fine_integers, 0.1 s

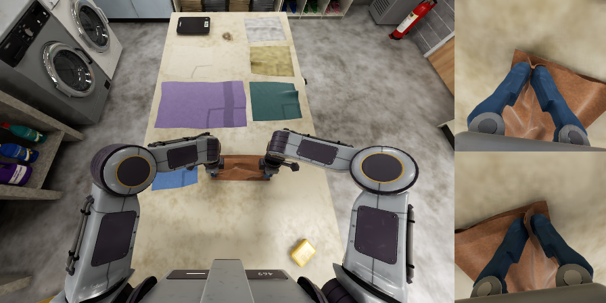R 362 -168 842, -25 0 -97, -97 1 25, 2. L 365 58 843, -25 0 -97, 97 -1 -25, 2. Base. Head 0 69. Camera 216 0 1480, 36 0 -93, 0 -100 0
36241,-16792,84236,20766,-20920,-2705,219,36528,5794,84281,-20931,-20804,2609,220,0,0,0,16,12000

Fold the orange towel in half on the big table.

36122,-16813,84051,21344,-21411,-1711,0,36393,5742,84094,-21367,-21331,1727,28,-1,-1,0,26,12000
